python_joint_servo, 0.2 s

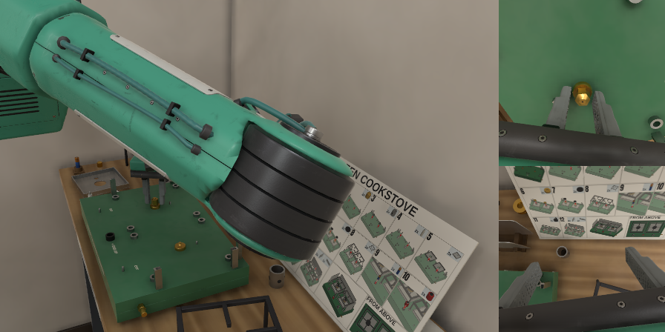R joints 58 65 -89 133 -152 67 -107, 480 -253 276, 54 7 -84, 13 -99 0, 110. L joints 34 47 -81 115 42 -77 -52, 365 198 86, -1 0 -100, -84 54 1, 29. Torso joints 888. Base. Camera 32 -901 717, 45 79 -42, 87 -48 3
right.servo_j([1.010, 1.134, -1.549, 2.326, -2.646, 1.165, -1.867])
right.gripper.move(0.110)
left.servo_j([0.596, 0.826, -1.416, 2.010, 0.734, -1.343, -0.906])
left.gripper.move(0.029)
torso.move(0.888)
base.move(0.000, 0.000, 0.000)

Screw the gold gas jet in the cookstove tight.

left.servo_j([0.545, 0.821, -1.356, 2.012, 0.720, -1.366, -0.676])
